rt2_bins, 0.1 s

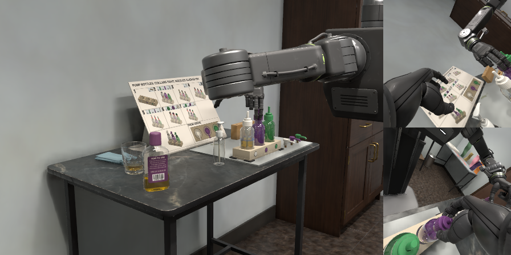R 441 -59 152, -3 1 -100, -51 86 2, 29, tips 12 17 105, 20 58 106, 5 59 106, -8 34 54, -18 34 48. L 475 141 222, 48 -43 -77, -57 52 -64, 25, tips 6 -21 104, 17 -79 105, 5 -37 53, -9 -36 47, -18 -35 42. Base. Camera -310 1153 397, 65 -73 -20, -75 -66 -1

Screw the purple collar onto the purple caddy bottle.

0 128 128 128 128 128 128 212 128 128 128 128 128 128 128 128 128 128 128 128 128 128 128 128 128 128 128 128 128 177 128 128 128 128 128 128 128 128 128 128 128 128 128 128 128 128 128 128
